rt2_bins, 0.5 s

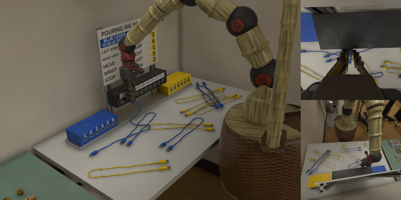R 677 -62 152, -1 0 -100, -26 -97 0, 14. Base. Camera -66 1212 864, 40 -80 -44, -90 -42 -6

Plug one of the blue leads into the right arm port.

0 131 128 128 128 128 128 240 128 128 128
